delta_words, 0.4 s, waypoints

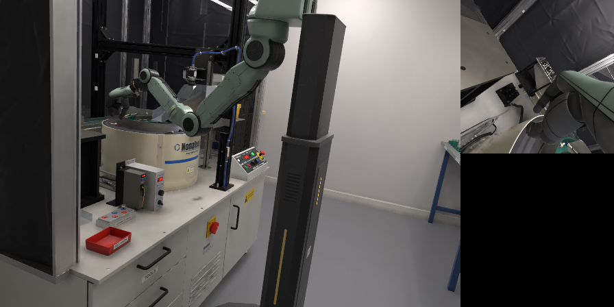R -518 257 1694, -17 93 32, -97 -22 12, 11, tips 20 35 149, 21 78 150, 8 53 90, -13 48 80. Base. Camera 638, 2 23 97, 99 -10 0

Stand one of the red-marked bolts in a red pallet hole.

R left 36 down 3 away 56 tipaway 21 ccw 13 tipright 1 close 1t500500500i500500500m500500500r500500499 B500500500
